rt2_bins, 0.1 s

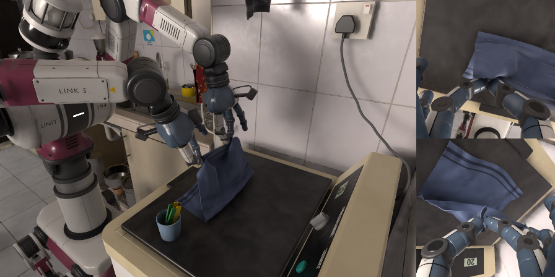R 629 62 132, 9 47 -88, -62 72 32, 0, tips 0 -11 146, 23 77 145, 0 6 148, -23 78 145. L 633 192 128, 18 4 -98, 21 -98 -1, 0, tips 0 12 146, 23 -76 145, 0 -6 147, -23 -76 146. Camera 988 -352 459, -55 70 -46, 80 60 -3

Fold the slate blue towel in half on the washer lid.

0 137 128 133 130 125 128 255 128 129 127 128 128 128 128 127 127 128 128 128 138 128 133 129 121 128 255 128 128 128 128 128 128 128 128 128 128 128 128
